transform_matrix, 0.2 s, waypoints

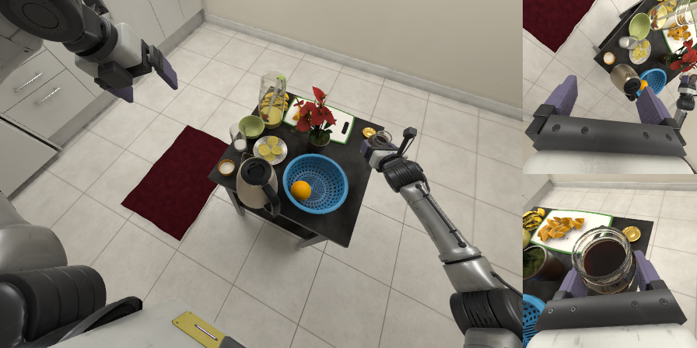R 729 -162 115, 80 38 -46, 43 -90 0, 70. L 401 386 407, 29 -4 -95, 56 -80 21, 94. Camera 214 28 686, 37 19 -91, 46 -89 0
right matrix: 0.416 0.426 0.803 0.729 0.194 -0.905 0.379 -0.162 0.888 -0.002 -0.459 0.115; gripper: 0.070
left matrix: 0.772 0.563 0.294 0.401 0.599 -0.799 -0.042 0.386 0.212 0.209 -0.955 0.407; gripper: 0.094

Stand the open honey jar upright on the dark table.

right matrix: 0.406 0.442 0.800 0.710 0.198 -0.897 0.395 -0.147 0.892 -0.002 -0.451 0.151; gripper: 0.060
left matrix: 0.772 0.563 0.294 0.402 0.599 -0.800 -0.042 0.386 0.212 0.208 -0.955 0.407
